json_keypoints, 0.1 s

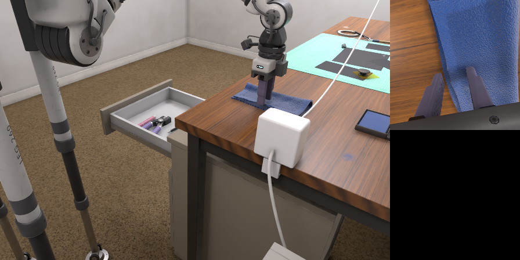R 712 76 780, 0 0 -100, 69 72 0, 32. Camera 418 -675 1158, 11 84 -53, 99 -12 2
{"arm": {"points": [711.9, 76.8, 900.2, 694.1, 57.4, 780.2, 730.5, 95.1, 780.1]}}

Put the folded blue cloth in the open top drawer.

{"arm": {"points": [710.5, 75.4, 914.2, 692.6, 56.1, 794.2, 729.3, 93.5, 794.1]}}
